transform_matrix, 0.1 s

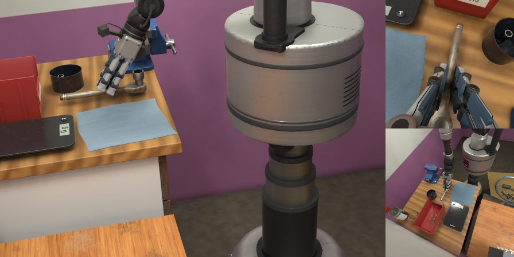R 464 200 42, 38 37 -85, 70 -71 0, 17. Camera -617 1329 731, 51 -71 -48, -83 -55 -6
matrix: 0.603 0.702 0.379 0.464 0.594 -0.712 0.374 0.200 0.533 0.000 -0.846 0.042; gripper: 0.017

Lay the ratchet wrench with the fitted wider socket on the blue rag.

matrix: 0.575 0.734 0.361 0.455 0.621 -0.679 0.391 0.205 0.532 -0.001 -0.847 0.073; gripper: 0.000
